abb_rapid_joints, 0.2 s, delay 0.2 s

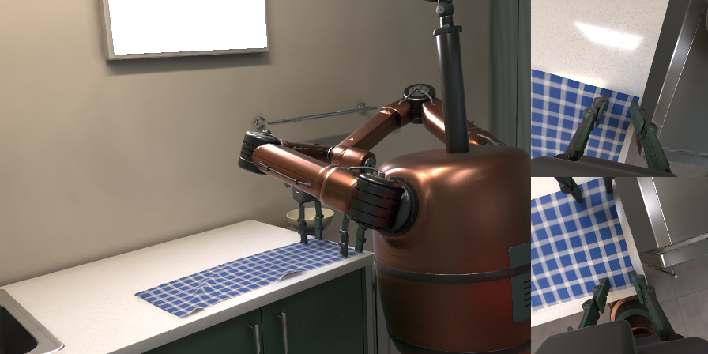R joints 115 48 -97 120 -85 68 -83, 420 -45 936, 17 -1 -98, -7 -100 0, 48. L joints 106 30 -88 89 104 -78 -106, 607 -54 934, 0 0 -100, -7 -100 0, 49. Torso joints 336. Camera -757 1188 1494, 77 -61 -19, -63 -78 -7
T_ROB_R: MoveAbsJ [114.6,48.5,-97.3,120.5,-84.9,68.0,-83.0], vmax, fine, tool0;
T_ROB_R: g_MoveTo 48.5;
T_ROB_L: MoveAbsJ [106.3,30.1,-87.7,89.2,104.0,-78.0,-105.6], vmax, fine, tool0;
T_ROB_L: g_MoveTo 48.5;
Set_torso [336.4];

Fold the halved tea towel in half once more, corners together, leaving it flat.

T_ROB_R: MoveAbsJ [113.5,47.9,-98.0,120.3,-86.3,67.3,-82.6], vmax, fine, tool0;
T_ROB_L: MoveAbsJ [105.8,29.6,-88.9,89.0,103.7,-76.7,-105.7], vmax, fine, tool0;
